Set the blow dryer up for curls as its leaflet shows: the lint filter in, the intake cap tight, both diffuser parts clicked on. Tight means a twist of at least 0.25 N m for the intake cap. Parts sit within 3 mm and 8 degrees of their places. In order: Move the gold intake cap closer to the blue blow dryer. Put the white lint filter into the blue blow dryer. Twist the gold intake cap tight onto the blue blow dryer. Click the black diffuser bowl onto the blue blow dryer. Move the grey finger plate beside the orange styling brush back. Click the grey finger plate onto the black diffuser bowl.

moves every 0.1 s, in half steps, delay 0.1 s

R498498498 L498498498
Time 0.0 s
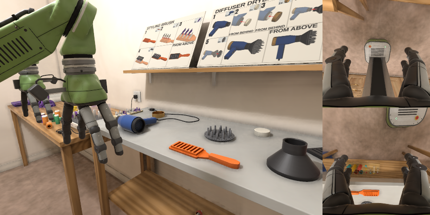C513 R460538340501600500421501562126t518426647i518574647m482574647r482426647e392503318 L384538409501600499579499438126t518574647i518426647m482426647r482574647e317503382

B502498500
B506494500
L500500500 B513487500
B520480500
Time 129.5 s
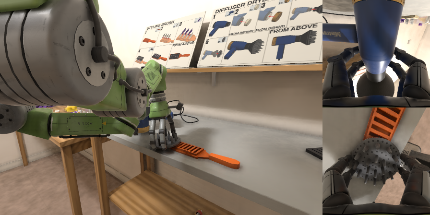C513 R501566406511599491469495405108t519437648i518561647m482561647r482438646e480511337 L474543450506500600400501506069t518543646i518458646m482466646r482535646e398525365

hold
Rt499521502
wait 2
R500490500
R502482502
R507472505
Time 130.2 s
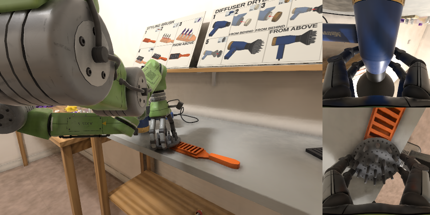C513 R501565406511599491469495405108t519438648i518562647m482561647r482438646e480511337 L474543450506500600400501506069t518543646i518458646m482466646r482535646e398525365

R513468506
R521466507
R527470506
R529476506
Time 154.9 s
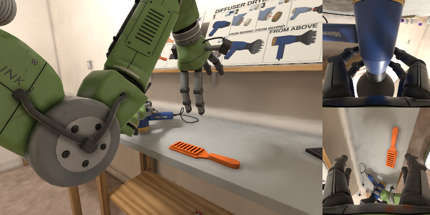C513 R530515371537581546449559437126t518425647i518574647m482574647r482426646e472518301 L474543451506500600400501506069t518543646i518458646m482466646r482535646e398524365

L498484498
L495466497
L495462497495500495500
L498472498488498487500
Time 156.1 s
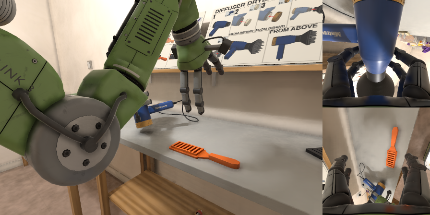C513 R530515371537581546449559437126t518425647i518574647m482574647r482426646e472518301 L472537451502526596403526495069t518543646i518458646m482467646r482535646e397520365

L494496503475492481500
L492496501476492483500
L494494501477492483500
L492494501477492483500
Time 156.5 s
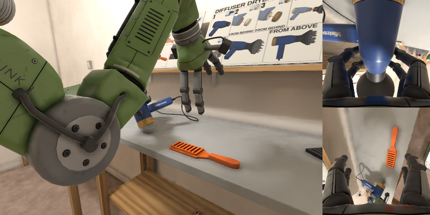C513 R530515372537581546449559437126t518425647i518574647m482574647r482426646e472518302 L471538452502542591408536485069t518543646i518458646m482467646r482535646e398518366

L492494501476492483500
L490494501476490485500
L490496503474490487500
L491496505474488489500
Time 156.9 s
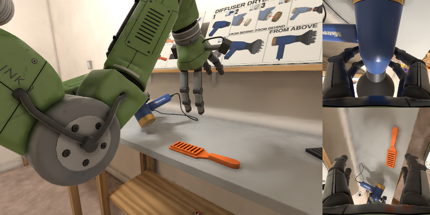C513 R530515371537581546449559437126t518425647i518574647m482574647r482426646e472518301 L469538453502557582414543472069t518543646i518458646m482467646r482535646e399516367

L491496505473488494500
L490496501473488496500
L490496501473488498500
L488496504471488498500
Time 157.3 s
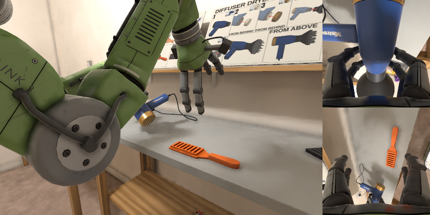C513 R530515372537581546449559437126t518425647i518574647m482574647r482426646e472518302 L467539454499571571419541459069t518543646i518458646m482467646r482535646e404513370

L488498504471490498500
L488500504472490500500
L488500504472490500500
L488500504472490500500
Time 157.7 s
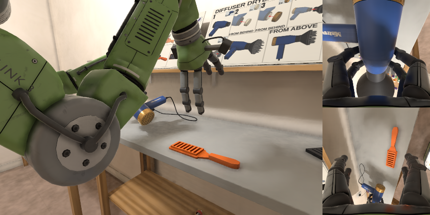C513 R530515371537581546449559437126t518425647i518574647m482574647r482426646e472518301 L465540454494585552423530443069t518543646i518458646m482467646r482535646e409508375

L486500504472492500500
L487500506472492500500
L487504506472490500500
L489506506472490500500
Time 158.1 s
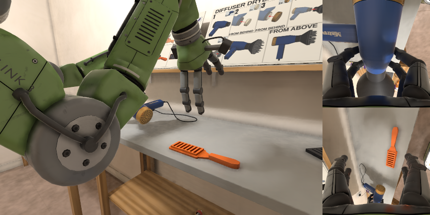C513 R530515371537581546449559437126t518425647i518574647m482574647r482426646e472518301 L462542455491594533427517433069t518543646i518458646m482467646r482535646e414503382

L487510508472492500500
L485514510472492500500
L481526511476492499500
L478538513482494498500
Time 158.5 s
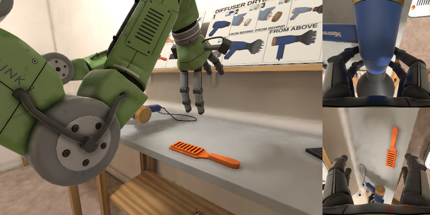C513 R530515371537581546449559437126t518425647i518574647m482574647r482426646e472518301 L460544456489598515431503427069t518543646i518458646m482466646r482535646e417497390

L479542511490496499500
L487536506496498499500
L492522501
L498508498
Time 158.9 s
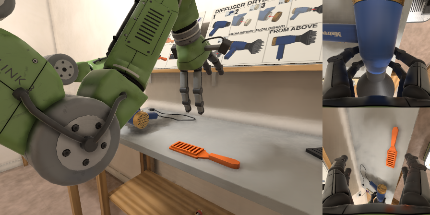C513 R530515372537581546449559437126t518425647i518574647m482574647r482426646e472518301 L456554459489599502434494425069t518543646i518458646m482466646r482535646e417498394

L500498498
hold
hold
L500498498
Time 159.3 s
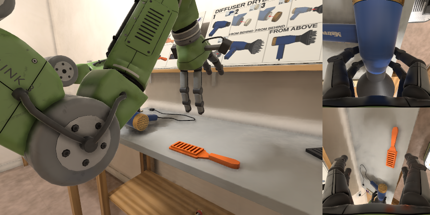C513 R530515371537581546449559437126t518425647i518574647m482574647r482426646e472518301 L456556459489599502434494425069t518543646i518458646m482466646r482535646e417499394

L498504498
L498506498
L500506498
L500504498
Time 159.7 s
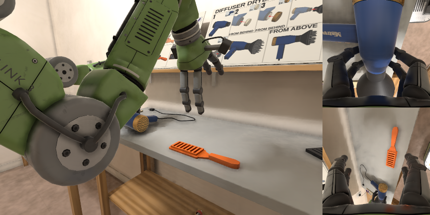C513 R530515372537581546449559437126t518425647i518574647m482574647r482426646e472518301 L456557459489599502434494425069t518543646i518458646m482466646r482535646e417500394

L500504498
L499502496
L499500496
L499500496
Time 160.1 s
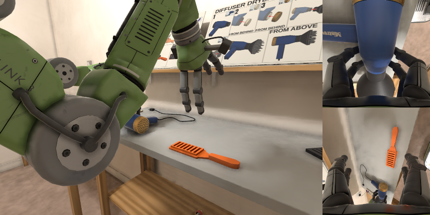C513 R530515372537581546449559437126t518425647i518574647m482574647r482426646e472518301 L456559459489599502434494425069t518543646i518458646m482466646r482535646e417501394

L500500498
L500500498
L500500498
L499502496
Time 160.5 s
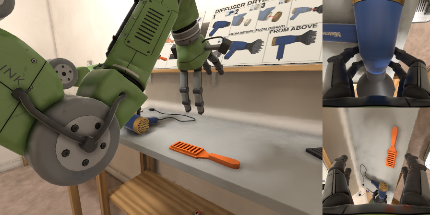C513 R530515371537581546449559437126t518425647i518574647m482574647r482426646e472518301 L456560459490599503434495425069t518543646i518458646m482466646r482535646e417501394

L500496498500500500500
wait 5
L500496498t500473495i500540489m500538486r500461487
L500500498498500502500t500487499i500520497m500519496r500480496
Lt500501500i500500501m500500501r500500501
Li500499500m500499500r500501500
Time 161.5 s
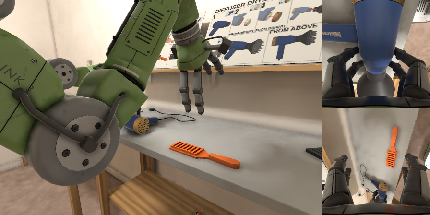C513 R530515371537581546449559437126t518425647i518574647m482574647r482426646e472518301 L456560459490599503434495425069t519543646i518458646m482466647r482535647e417501394

Lt500501500i500498500m500499500
L498502498t500501500i500498500m500499500r500501500
Lt500503500i500497500m500497500r500502500
Lt500509500i500492500m500485500r500514500
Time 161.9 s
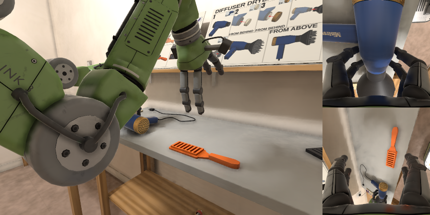C513 R530515371537581546449559437126t518425647i518574647m482574647r482426646e472518301 L456560459489599502434494425074t519546646i518455647m482464647r482537647e417501394

Lt500512500i500488500m500480499r500518499
Lt500510500i500489500m500483499r500516499
Lt500503500i500495500
hold
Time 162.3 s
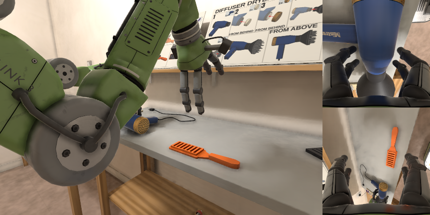C513 R530515371537581546449559437126t518425647i518574647m482574647r482426646e472518301 L456560459489599502434494425094t519556647i518446647m482449647r482551647e417501394

Lm500499500r500501500
L500496498
L502486498t500506500i500494500m500494500r500506500
L502470498t500511500i500489500m500489500r500511500
L499450496502500498500t500515500i500484500m500485500r500516500
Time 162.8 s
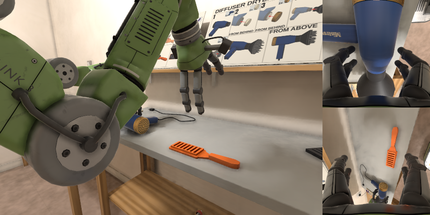C513 R530515371537581546449559437126t518425647i518574647m482574647r482426646e472518301 L456559459489599502434494425098t519557647i518443647m482443646r482557646e417501394

L497438494503500495500m500489500e495484493
L497430490509500493500m500494500e488496484
L492426489515500488500t500502500
L486428486518500483500
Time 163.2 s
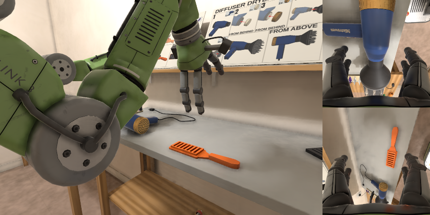C513 R530515371537581546449559437126t518425647i518574647m482574647r482426646e472518302 L456549458491600504434498425126t519573647i518426647m482427646r482574646e416498392

L477432483520502481500
L469440480520502481500
L465448479519502479500
L459456477519502477500
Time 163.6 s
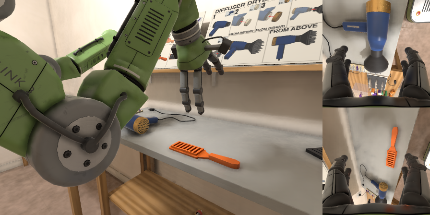C513 R530515371537581546449559437126t518425647i518574647m482574647r482426646e472518302 L453534455504598519434516426126t519575647i518426647m482426646r482574646e408500383

L452464476519502477500
L498498498500500500500
hold
hold
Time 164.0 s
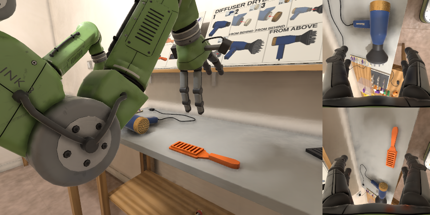C513 R530515371537581546449559437126t518425647i518574647m482574647r482426646e472518302 L446525451519593532437537431126t519575647i518426647m482426646r482574646e400505372

L522516513489498512500
hold
hold
L504498497
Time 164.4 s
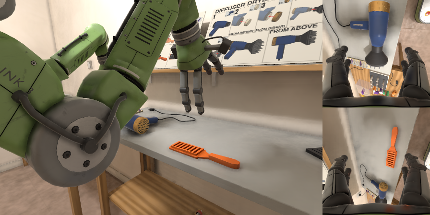C513 R530515371537581546449559437126t518425647i518574647m482574647r482426646e472518302 L449528453514595527436530429126t519574647i518426647m482426646r482574646e403503377

L511496494
L521496493e511506509
L534494495
L542494496
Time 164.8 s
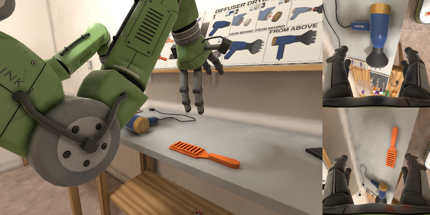C513 R530515371537581546449559437126t518425647i518574647m482574647r482426646e472519302 L451527452514595527436530429126t519574647i518426647m482426646r482574646e404503378

L546494496
L544496494
L540494495
L531494494
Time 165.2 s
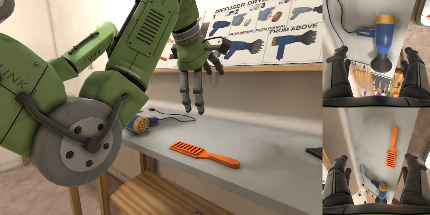C513 R530515372537581546449559437126t518425647i518574647m482574647r482426646e472519302 L461527452514595527436530429126t519574647i518426647m482426646r482574646e409502381

L525494495
L516496496
hold
hold
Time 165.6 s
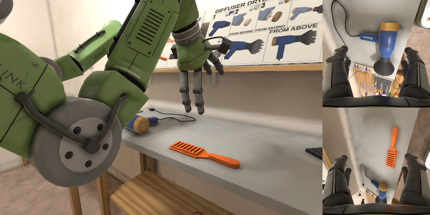C513 R530515371537581546449559437126t518425647i518574647m482574647r482426646e472519302 L467526451514595527436530429126t519574647i518426647m482426646r482574646e412501382

hold
Le510534511
hold
hold
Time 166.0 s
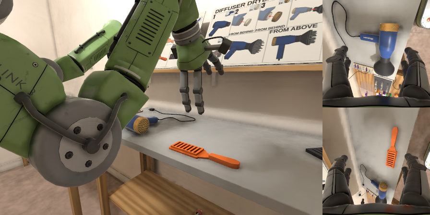C513 R530515371537581546449559437126t518425647i518574647m482574647r482426646e472519302 L467526451514595527436530429126t519574647i518426647m482426646r482574646e412502382

hold
hold
hold
hold
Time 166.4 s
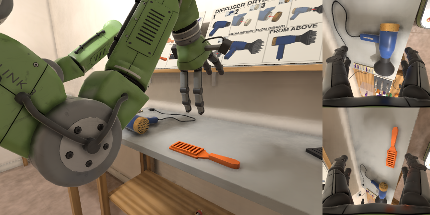C513 R530515371537581546449559437126t518425647i518574647m482574647r482426646e472519302 L467526451514595527436530429126t519574647i518426647m482426646r482574646e412502383

hold
hold
hold
hold
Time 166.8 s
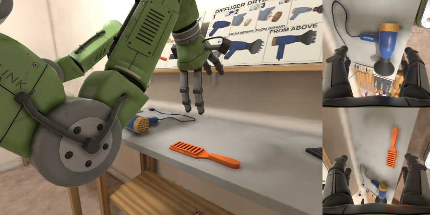C513 R530515371537581546449559437126t518425647i518574647m482574647r482426646e472519302 L467526451514595527436530429126t519574647i518426647m482426646r482574646e412502383

done
